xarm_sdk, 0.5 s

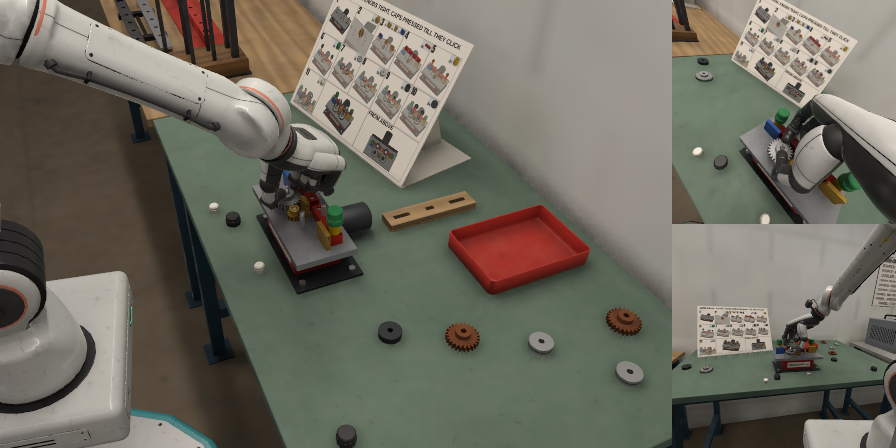R 475 205 91, -13 20 -97, 81 58 1, 6, tips 25 46 155, 26 84 157, 9 63 89, -14 61 80, -31 59 73. Base. Camera 358 -676 755, 17 75 -64, 98 -22 0
arm.set_servo_cartesian([475.4, 204.7, 91.2, 179.1, -13.8, 126.0])
arm.set_gripper_position(37)
arm.move_thumb(24.6, 46.3, 155.0)
arm.move_index(25.7, 83.5, 156.7)
arm.move_middle(9.4, 63.5, 89.0)
arm.move_ring(-14.4, 61.3, 79.6)
arm.move_little(-31.4, 59.3, 72.5)
base.move(0.0, 0.0, 0.0)

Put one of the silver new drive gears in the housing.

arm.set_servo_cartesian([475.8, 205.2, 90.0, 179.1, -13.8, 125.9])
arm.set_gripper_position(59)
arm.move_thumb(24.6, 43.2, 155.1)
arm.move_index(25.9, 86.2, 156.7)
arm.move_middle(9.4, 64.2, 89.5)
arm.move_ring(-14.6, 61.7, 79.1)
arm.move_little(-31.2, 59.2, 73.0)
base.move(-0.1, -0.1, 0.0)
